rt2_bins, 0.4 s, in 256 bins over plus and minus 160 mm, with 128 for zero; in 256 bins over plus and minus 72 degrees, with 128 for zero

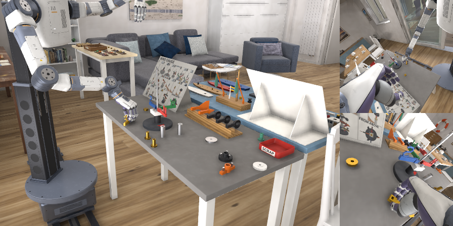R 528 -52 17, 0 7 -100, 100 0 0, 10, tips 16 32 124, 21 59 125, 4 55 125, -13 53 122, -28 54 109. L 421 400 513, -13 -5 -99, -38 93 0, 28, tips 15 -25 124, 21 -69 125, 4 -69 125, -13 -69 122, -28 -71 109. Base. Camera 1052 -1405 598, -21 91 -36, 98 22 0

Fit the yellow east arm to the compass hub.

0 128 129 145 128 128 128 255 128 128 128 128 128 128 128 128 128 128 128 128 128 128 128 128 128 128 128 128 128 180 128 128 128 128 128 128 128 128 128 128 128 128 128 128 128 128 128 128
